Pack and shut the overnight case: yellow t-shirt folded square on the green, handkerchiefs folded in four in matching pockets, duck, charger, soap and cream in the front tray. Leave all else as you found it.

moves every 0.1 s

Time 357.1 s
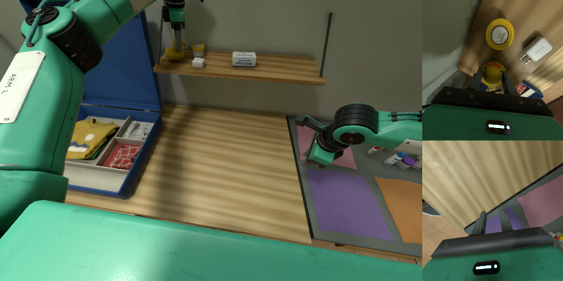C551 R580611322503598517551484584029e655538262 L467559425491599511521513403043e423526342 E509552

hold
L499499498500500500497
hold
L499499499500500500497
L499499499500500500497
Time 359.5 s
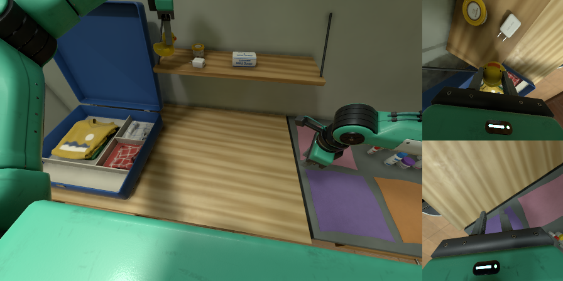C551 R580611322502598517551484585029e655538262 L462548406490599512521514403042e403519334 E509552

L488499464499501500500e473496487
L484504466499502500500e471495484
L480509466499503500500e467498481
L474514466499503499500e464506480
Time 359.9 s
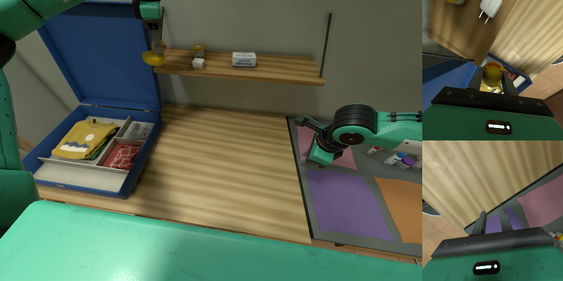C551 R580611322502598517551484585029e655538262 L455549390490599512518514403042e389518327 E509552

L469519467499503499500e462513479
L465523468499504500500
L464525469499504500500
L462526470500503500500
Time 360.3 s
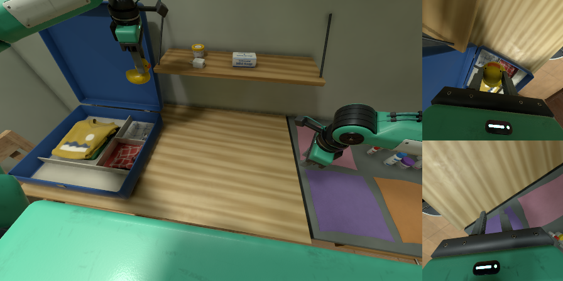C551 R580611322503598517551484585029e655538262 L441559376492599512513513402042e372525316 E509552

L461526471500503500500
L462524472499503500500
L463523474499503500500
L464522476500503500500
